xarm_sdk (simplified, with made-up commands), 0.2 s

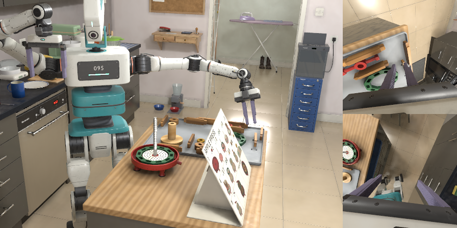R 360 -230 1260, 0 0 -100, -34 -94 0, 128. L 365 748 957, 55 -3 -84, 56 76 33, 28. Base. Camera 1996 -168 1679, -90 27 -35, 28 96 2
right.set_servo_cartesian([359.9, -230.5, 1259.9, -180.0, -0.1, -20.0])
right.set_gripper_position(850)
left.set_servo_cartesian([364.9, 747.7, 957.1, 158.2, 25.9, 133.8])
left.set_gripper_position(186)
base.move(0.0, 0.0, 0.0)

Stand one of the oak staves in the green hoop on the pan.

right.set_servo_cartesian([360.0, -230.4, 1260.0, -180.0, -0.1, -20.0])
left.set_servo_cartesian([352.3, 795.9, 951.6, 156.3, 27.0, 136.2])
